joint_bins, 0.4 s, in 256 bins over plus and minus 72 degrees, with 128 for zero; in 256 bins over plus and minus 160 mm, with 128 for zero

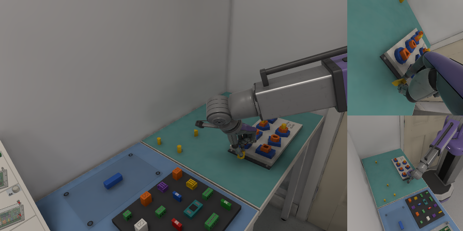R joints -25 70 132 -30 -95 108, 546 133 797, -26 -3 -97, 12 -99 0, 0, tips 15 40 121, 16 61 122, 7 32 71, -8 28 64, -17 31 57. Torso joints 706. Base. Camera 280 704 1272, 63 -62 -47, -72 -69 -6

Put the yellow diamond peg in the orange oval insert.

131 133 107 123 130 116 0 128 128 128 128 128 128 128 128 128 128 128 128 128 128 128 128 128 128 128
